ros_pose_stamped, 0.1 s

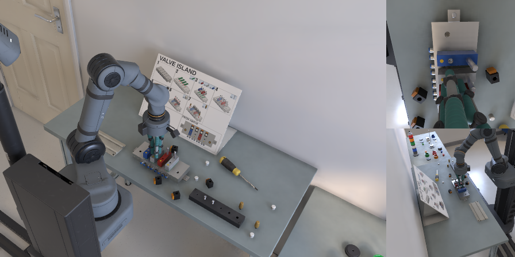R 404 20 932, 0 0 -100, 74 67 0, 15. Base. Camera -434 -607 2087, 63 35 -69, 55 -83 7
pose: {position: {x: 0.4040, y: 0.0204, z: 0.9320}, orientation: {x: 0.407, y: 0.914, z: -0.002, w: 0.001}}
gripper: {position: 0.0149}
base: {forward: 0.0000, left: 0.0000, turn_left: 0.000}

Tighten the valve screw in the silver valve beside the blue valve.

pose: {position: {x: 0.4033, y: 0.0206, z: 0.9321}, orientation: {x: 0.410, y: 0.912, z: -0.001, w: 0.001}}
base: {forward: 0.0000, left: -0.0001, turn_left: 0.000}
